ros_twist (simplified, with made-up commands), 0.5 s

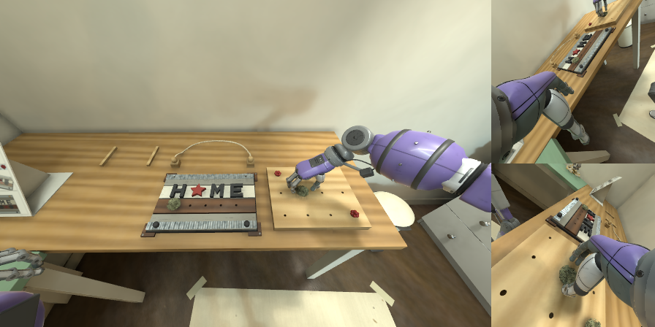R 488 -199 29, 0 -1 -100, -1 100 -1, 54, tips 15 13 124, 24 81 125, 6 81 126, -10 40 66. L 191 458 108, 0 0 -100, -86 50 0, 93, tips 15 8 124, 21 -98 127, 4 -102 125, -12 -103 122. Base. Head 0 47. Camera 163 0 500, 68 0 -73, 0 -100 0

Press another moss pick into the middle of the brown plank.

right_twist: {linear: {x: 0.000, y: -0.001, z: -0.020}, angular: {x: 0.00, y: 0.00, z: 0.00}}
right_gripper: {position: 0.052}
right_thumb: {thumb_x: 0.000, thumb_y: 0.000, thumb_z: 0.000}
right_index: {index_x: 0.000, index_y: -0.003, index_z: 0.000}
right_middle: {middle_x: 0.000, middle_y: -0.003, middle_z: 0.000}
right_ring: {ring_x: 0.000, ring_y: 0.000, ring_z: 0.000}
left_twist: {linear: {x: 0.000, y: 0.000, z: 0.000}, angular: {x: 0.00, y: 0.00, z: 0.00}}
left_gripper: {position: 0.094}
left_thumb: {thumb_x: 0.000, thumb_y: 0.000, thumb_z: 0.000}
left_index: {index_x: 0.000, index_y: 0.000, index_z: 0.000}
left_middle: {middle_x: 0.000, middle_y: 0.000, middle_z: 0.000}
left_ring: {ring_x: 0.000, ring_y: 0.000, ring_z: 0.000}
cmd_vel: {linear: {x: 0.000, y: 0.000}, angular: {z: 0.000}}
head: {pan: 0.00, tilt: 0.00}
